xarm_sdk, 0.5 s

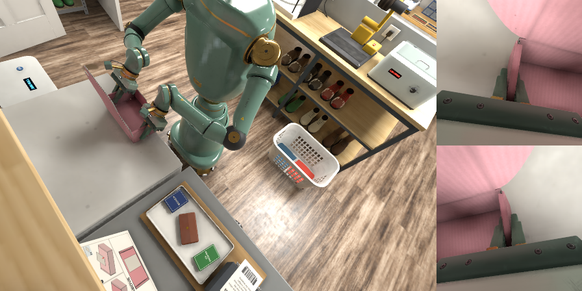R 517 -117 37, 63 -1 -78, -2 -100 -1, 9. L 519 93 25, 61 0 -79, -2 -100 -1, 10. Base. Camera 716 534 785, -48 -24 -85, -72 66 22
right.set_servo_cartesian([516.6, -116.9, 37.1, -179.5, -39.1, -1.3])
right.set_gripper_position(68)
left.set_servo_cartesian([519.3, 93.1, 25.1, -179.0, -37.6, -1.9])
left.set_gripper_position(73)
base.move(0.0, 0.0, 0.0)

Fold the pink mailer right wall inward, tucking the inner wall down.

right.set_servo_cartesian([517.0, -117.0, 21.2, -182.4, -38.9, 0.9])
right.set_gripper_position(65)
left.set_servo_cartesian([520.0, 93.5, 16.6, -178.7, -38.8, -2.3])
left.set_gripper_position(65)
